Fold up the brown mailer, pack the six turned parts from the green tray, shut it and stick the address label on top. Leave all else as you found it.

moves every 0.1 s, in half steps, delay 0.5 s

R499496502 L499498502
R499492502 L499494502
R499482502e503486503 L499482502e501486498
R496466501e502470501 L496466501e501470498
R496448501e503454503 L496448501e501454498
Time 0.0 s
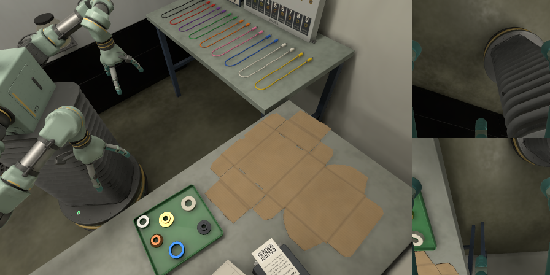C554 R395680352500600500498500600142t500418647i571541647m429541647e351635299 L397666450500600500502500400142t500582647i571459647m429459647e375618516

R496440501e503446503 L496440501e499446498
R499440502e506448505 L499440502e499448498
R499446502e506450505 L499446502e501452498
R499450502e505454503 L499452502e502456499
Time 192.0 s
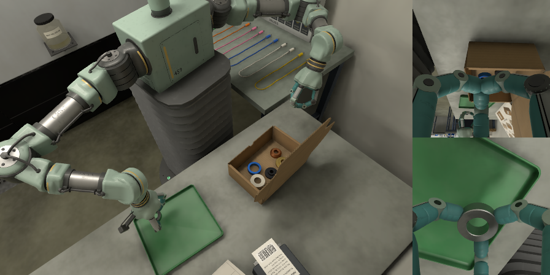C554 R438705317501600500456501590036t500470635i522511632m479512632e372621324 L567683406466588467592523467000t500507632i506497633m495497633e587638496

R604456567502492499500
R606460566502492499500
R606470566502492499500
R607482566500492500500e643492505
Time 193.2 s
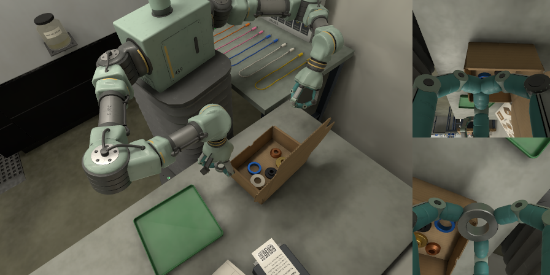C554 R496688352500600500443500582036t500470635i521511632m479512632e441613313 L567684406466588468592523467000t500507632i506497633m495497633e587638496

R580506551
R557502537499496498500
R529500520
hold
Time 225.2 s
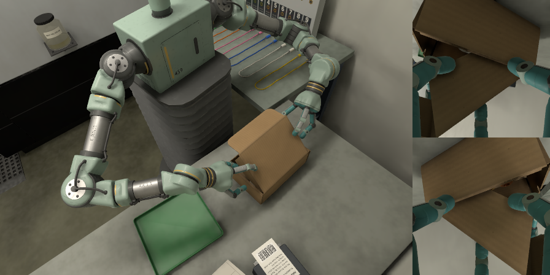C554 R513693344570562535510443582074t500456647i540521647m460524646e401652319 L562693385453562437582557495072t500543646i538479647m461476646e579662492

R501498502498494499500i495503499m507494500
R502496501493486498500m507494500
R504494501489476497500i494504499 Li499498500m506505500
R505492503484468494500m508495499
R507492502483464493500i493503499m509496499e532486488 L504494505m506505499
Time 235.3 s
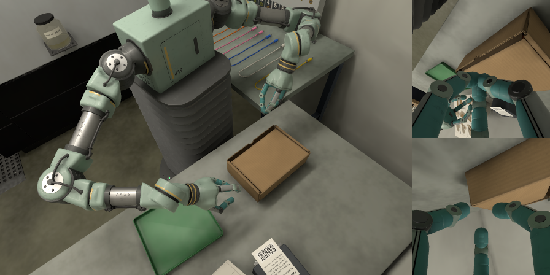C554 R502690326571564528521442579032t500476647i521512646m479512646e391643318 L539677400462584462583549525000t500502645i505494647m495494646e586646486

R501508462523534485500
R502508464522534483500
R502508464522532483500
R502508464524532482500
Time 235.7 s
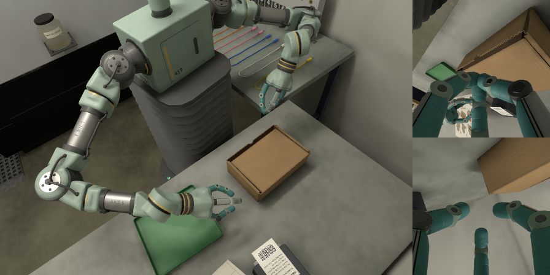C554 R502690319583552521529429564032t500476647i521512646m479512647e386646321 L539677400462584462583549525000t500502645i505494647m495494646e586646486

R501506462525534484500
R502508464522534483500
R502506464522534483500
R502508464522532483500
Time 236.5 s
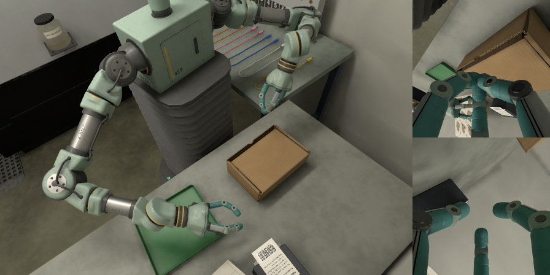C554 R504694303595530493531408524032t500476647i521512646m479512647e383657327 L539677400462584462583549525000t500502645i505494647m495494646e586646486

R501504477517524488500
R501502483510518493500
R500500492505510494500
hold
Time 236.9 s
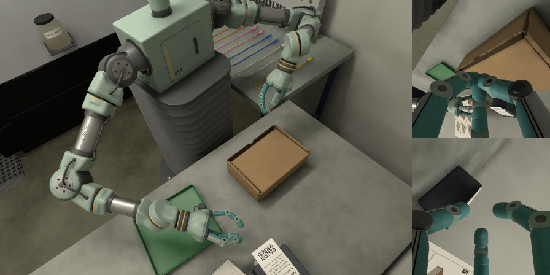C554 R504695296595524480525404507032t500476647i521512646m479512647e384660329 L539677400462584462583549525000t500502645i505494647m495494646e586646486

hold
hold
hold
R511500501
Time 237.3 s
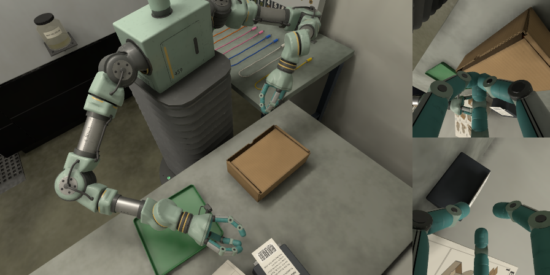C554 R505696291593520468519402494032t500476647i521512646m479512647e386663329 L539677400462584462583549525000t500502645i505494647m495494646e586646486

R523502499
R537506497
R544510495
R544512493
R538508493
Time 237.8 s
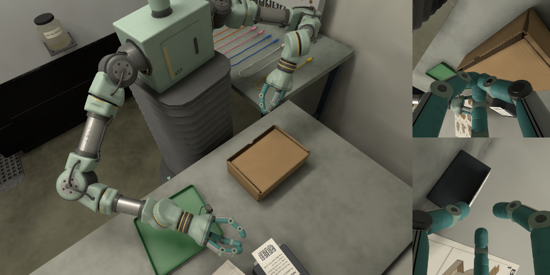C554 R505696291593519468518402493032t500476647i521512646m479512647e386664330 L539677400462584462583549525000t500502645i505494647m495494646e586646486

R529506493
R525506494
R521504494
R517502495
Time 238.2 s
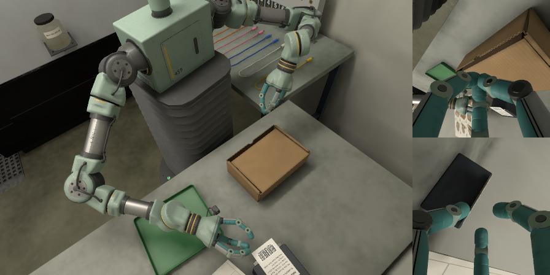C554 R513699290593519468518402493032t500476647i521512646m479512647e393667328 L539677400462584462583549525000t500502645i505494647m495494646e586646486

hold
hold
hold
Rt500505500i497498500m503498500
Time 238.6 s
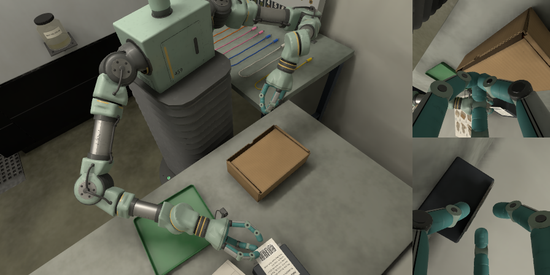C554 R517700288593519468518402493032t500476647i521512646m479512647e397669328 L539677400462584462583549525000t500502645i505494647m495494646e586646486

Rt500506500m504497500
R500498500i496497500m504497500
Rt500506500i496497500m504497500
Rt500505500i496498500m505498500
Rt500506500i496498500m505498500
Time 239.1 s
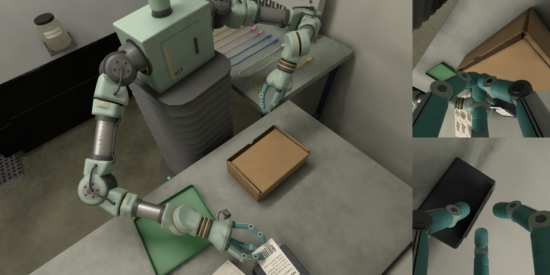C554 R519701288593519468518402493031t500476647i521512646m479512647e400669328 L539677400462584462583549525000t500502645i505494647m495494646e586646486

R499496502t500506500i496498500m505498500
Rt500506500i496498500m505497500
Rt500506500i496497500m505497500
Rt500506500i496497500m505497500
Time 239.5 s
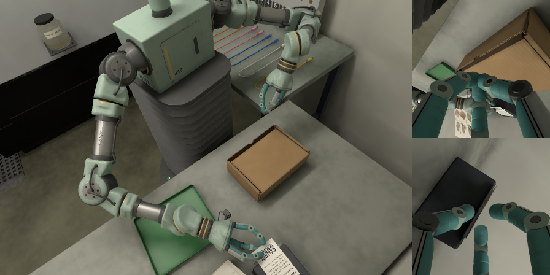C554 R519701287593519468518402493019t500484647i516509646m484509647e400670328 L539677400462584462583549525000t500502645i505494647m495494646e586646486

Rt500505500i498499500m503498500
Rt500513492i485491490m515491489
Rt500524482i472483476m528483475
Rt500531473i465478464m535478462
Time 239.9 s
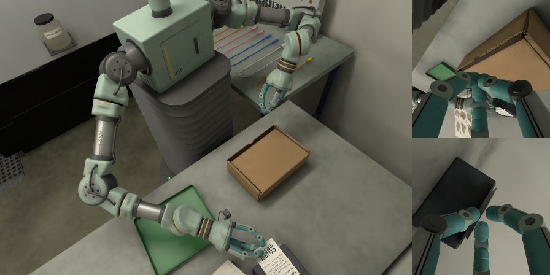C554 R519701287593519468518402493007t500491647i512507647m490506647e400670328 L539677400462584462583549525000t500502645i505494647m495494646e586646486

Rt500530475i468479466m533479464
Rt500530476i468479467
hold
hold
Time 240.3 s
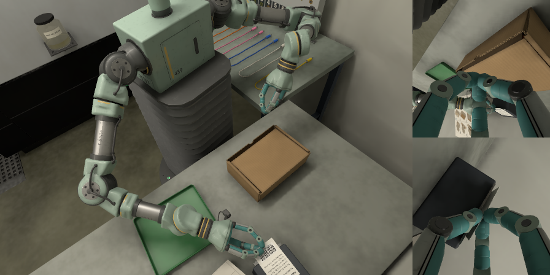C554 R519701287593519468518402493000t500494646i506506644m495505645e400670328 L539677400462584462583549525000t500502645i505494647m495494646e586646486

R495498506
R494496508
R491492513
R488486516
R488482516e493470483
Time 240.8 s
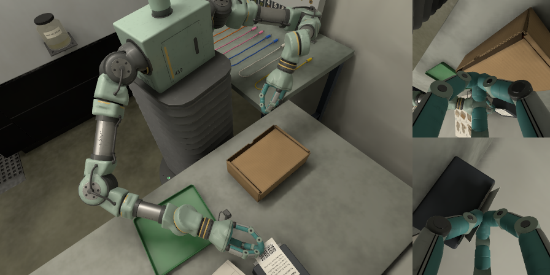C554 R519701287593519468518402494000t500495645i505506644m495505645e400670328 L539677400462584462583549525000t500502645i505494647m495494646e586646486

R493476511e494468481
R495470510e496464480
R495462510e492462481
R491450511e488454481
R484448515e484452482
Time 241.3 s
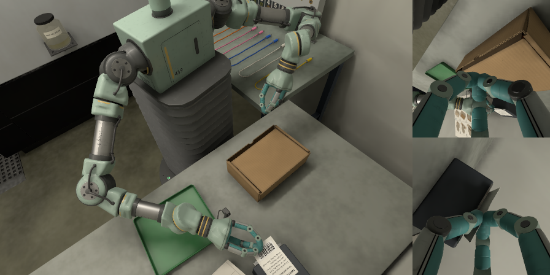C554 R518699289593519468518402493000t500495645i505506644m495505645e398667327 L539677400462584462583549525000t500502645i505494647m495494646e586646486

R477444521e476450484
R470444526e471450488
R472448525e472456492
R479460519e478470496
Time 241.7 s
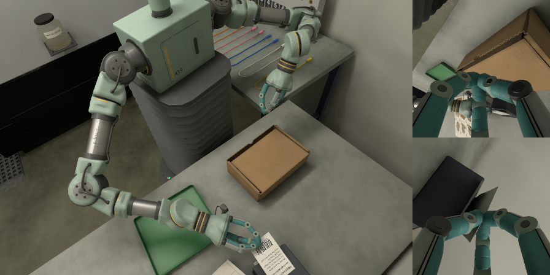C554 R517695291593519468518402493000t500495645i505506644m495505645e397661324 L539677400462584462583549525000t500502645i505494647m495494646e586646486

R489476512e489486499
R495490506e498494499
Re502500499
hold
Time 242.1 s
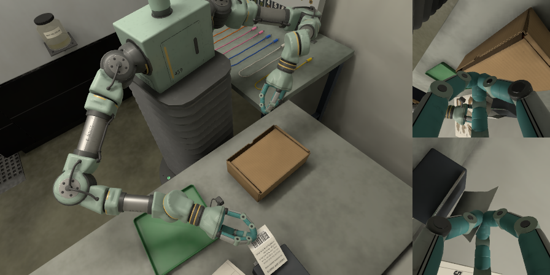C554 R513685294593519468518402493000t500495645i505506644m495505645e391650321 L539677400462584462583549525000t500502645i505494647m495494646e586646486

hold
B499500500
B491500500
B477500500
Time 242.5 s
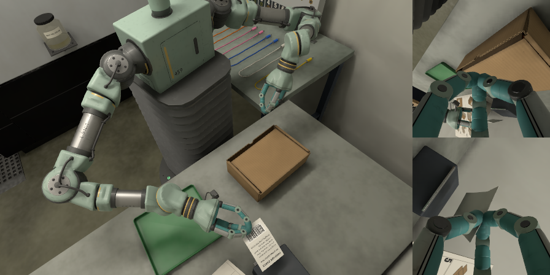C554 R511681296593519468518402493000t500495645i505506644m495505645e389648321 L539677400462584462583549525000t500502645i505494647m495494646e586646486

B460500500
B448500500
B443500499
B445500499
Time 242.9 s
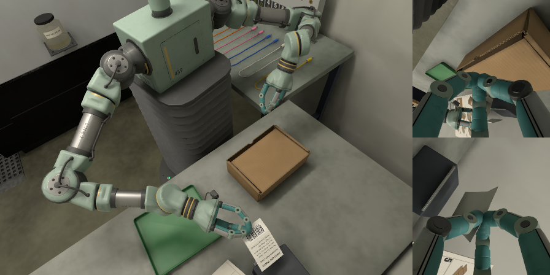C554 R511681296593519468518402493000t500495645i505506644m495505645e389648321 L539677400462584462583549525000t500502645i505494647m495494646e586646486

R505502496501500502500 B453500500
B466500500
B483500500
hold
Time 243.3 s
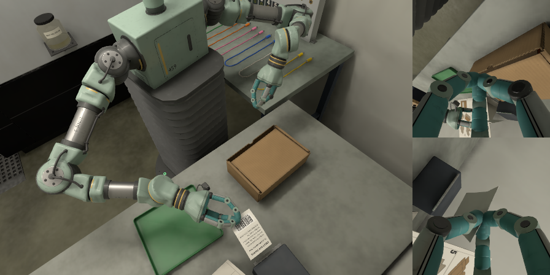C554 R501681306593519468518402493000t500495645i505506644m495505645e379648331 L530677410462584462583549525000t500502645i505494647m495494646e577646496

hold
hold
hold
hold
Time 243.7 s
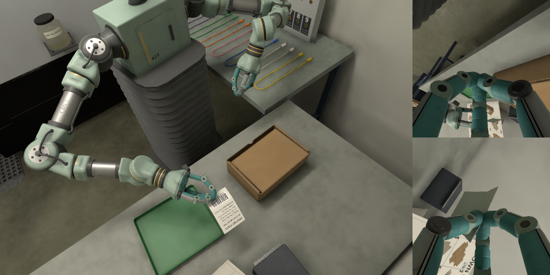C554 R486680321593519468518402494000t500495645i505506644m495505645e366648345 L515677425462584462584549525000t500502645i505494647m495494646e563646510

hold
hold
hold
hold
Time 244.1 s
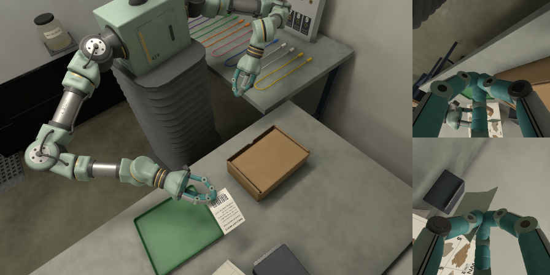C554 R488682320592520468519402493000t500495645i505506644m495505645e366648346 L516678424462584462583549525000t500502645i505494647m495494646e562646510

hold
hold
R505494511 L508496491
R517494522502500501500 L520494475499500498500
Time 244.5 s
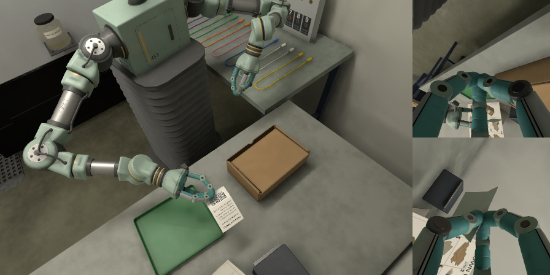C554 R486681321593520468518402493000t500495645i505506644m495505645e365647346 L515677425462584462584549525000t500502645i505494647m495494646e562646511

R535492540503498503500 L539492449
R547490553505496503500 L556488429501502496500
R559486564505496503500 L568486413
R562484567505496503500e567496480 L570484408501502496500
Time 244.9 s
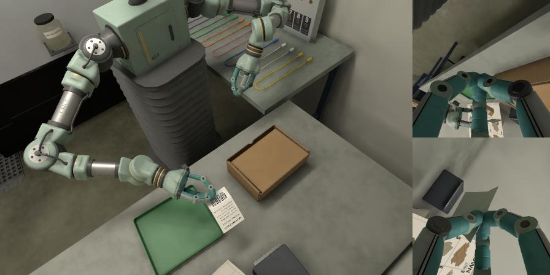C554 R487681321593520468519402493000t500495645i505506644m495505645e365647346 L515677425462584462583549525000t500502645i505494647m495494646e562646510

R563484571506496505500 L572484405498502494500
R561486571506496505500 L572484405
R562488573506496505500 L574484405498500494500
R562490573506496505500 L572486405500500494500
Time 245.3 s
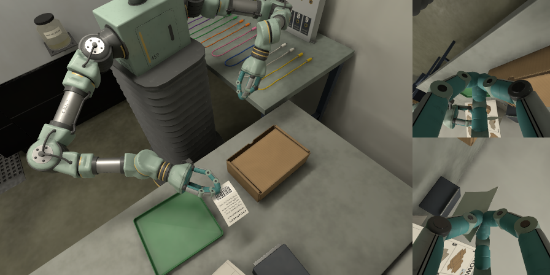C554 R493680328593522469520402491000t500495645i505506644m495505645e372647343 L523676415463585462584548524000t500502645i505494647m495494646e563644501

R563494571506496505500e585508497 L569486404500500494500
R563496571506496505500e588508501 L563488404500500494500
R563498571506496505500e589510505 L540496402498500494500
R561500571506496505500e586514510 L512506402498500494500
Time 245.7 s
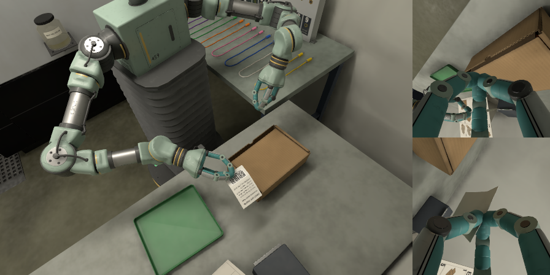C554 R503678339593524472522403489000t500495645i505506644m495505645e382647341 L535674400464586463586546523000t500502645i505494647m495494646e563641490

R561498570505496503500e585512512 L481516403498500494500
R557498564505498503500e580510516 L464520408
R545500551505498503500e565508514 L462520428499500496500
R529498535e545504511 L470514450499500496500
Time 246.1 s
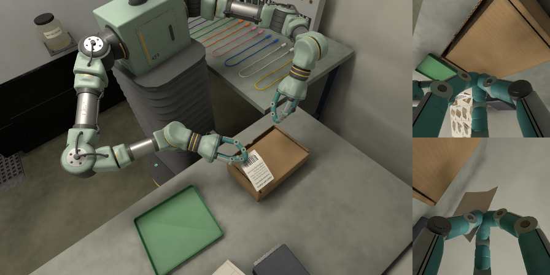C554 R517677353593528476526404486000t500495645i505506644m496505645e400649341 L549672380466587464587543523000t500502645i505494647m495494646e559633468

R515498521 L482506476
hold
hold
hold
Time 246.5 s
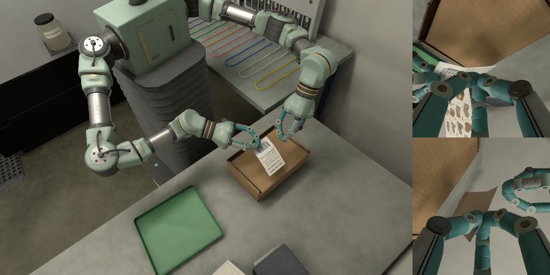C554 R528678366593531478528405483000t500495645i505506644m496505645e414651343 L547675362468588464588542522000t500502645i505494647m495494646e550632451

hold
hold
hold
L497498505
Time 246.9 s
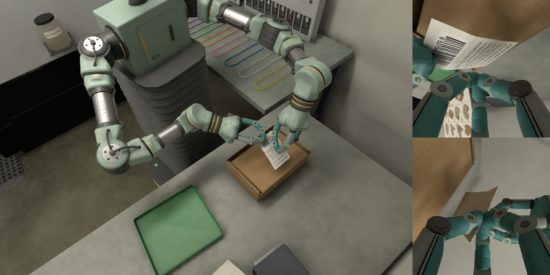C554 R531678369592532479529406482000t500495645i505506644m496505645e417652344 L544677357469588464589540522000t500502645i505494647m495494646e548632448

hold
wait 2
R498504501
R498512501
R498524501 L497506503
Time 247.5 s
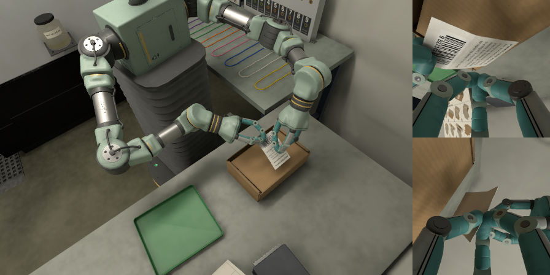C554 R530678369592532479529406482000t500495645i505506644m496505645e417652344 L544677357469588464589540522000t500502645i505494647m495494646e548632448

R499532502 L497518503
R499534502 L499536502
R499532504501498502500 L499546502
R497526505 L499552502
R497524505 L499552502
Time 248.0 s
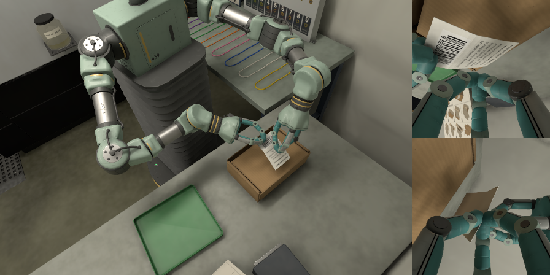C554 R530680369592532479529406482000t500495645i505506644m496505645e416653344 L544677357469588464589540522000t500502645i505494647m495494646e548633448

R495518506 L499548502
R497512505 L499538502
R497506503 L499530502500502500500
L499524502
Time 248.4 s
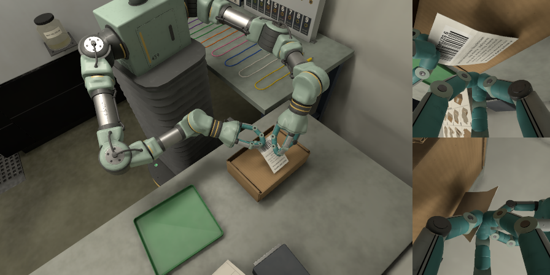C554 R530685369592532479529406482000t500495645i505506644m496505645e416657346 L544682357469588464589540522000t500502645i505494647m495494646e548636448

L497522503
L497520503
L497516503
L499510502
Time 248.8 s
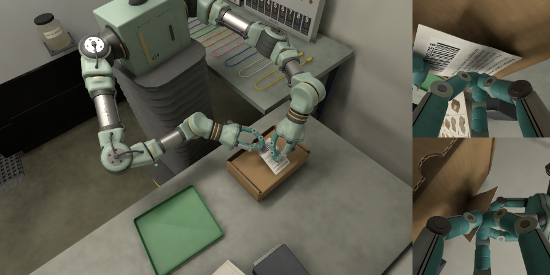C554 R530690370592533480530406482000t500495645i505506644m496505645e415660347 L544692357469588464589540522000t500502645i505494647m495494646e546641448

hold
Rm533479465 L499504502
hold
hold
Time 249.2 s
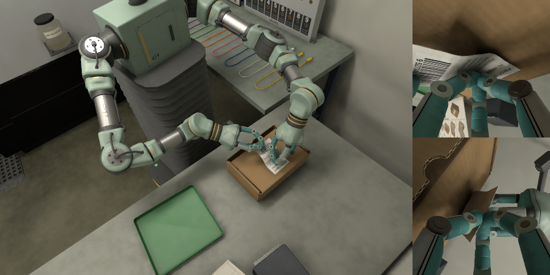C554 R530690369592533480530406482000t500495645i505506644m496505645e415660347 L544697357468588464589541521000t500502645i505494647m495494646e545643447

Rt500516490i482488486m519488485
Rt500501500i499500500m501500500
Rt500498500i501501500m499501500
Rt500497500i502501500m498501500
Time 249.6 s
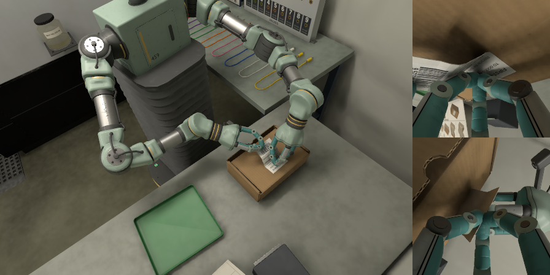C554 R530690369592533480530406482000t500495645i505506644m495505645e415660347 L544697357468588464589541521000t500502645i505494647m495494646e545644447

Rt500497499i503501499m498501499
Rt500490500i507503500m494503500
Rt500488501i507502502m493503501
Rt500487500i507502502m493503501
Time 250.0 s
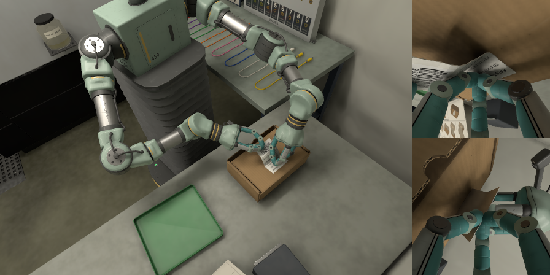C554 R530690369592533480530406482000t500494646i505506644m495505645e415660347 L544697357468588464589541521000t500502645i505494647m495494646e545644447

Rt500491500m495502501
Ri503500501
Rt500498501
Rt500500501
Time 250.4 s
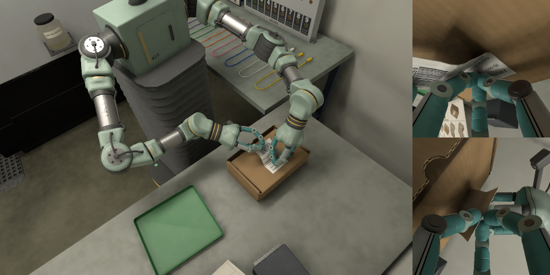C554 R530690370592533480530406482009t500487646i510509644m490507645e415660347 L544698357468588464589541521000t500502645i505494647m495494646e545644447

Rt500501500
Rt500503500
Rt500503500
Rt500503500
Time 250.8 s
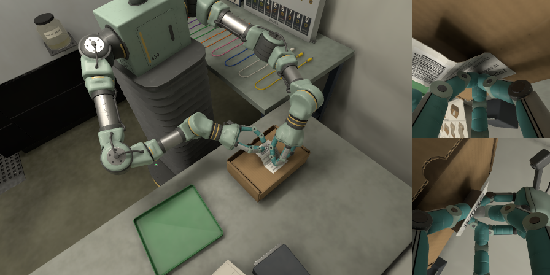C554 R530690370592533480530406482024t500476646i515510646m484509646e415660347 L544698357468588464589541521000t500502645i505494647m495494646e545644447

Rt500503500
hold
R497498505t500502500
R494498508e502498499
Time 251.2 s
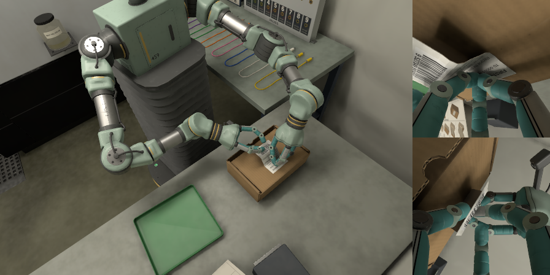C554 R530690370592533480530406482024t500477647i516509646m484510646e415660347 L544698357468588464589541521000t500502645i505494647m495494646e545644447

R489496514
R486496517
R484496522
R482496522
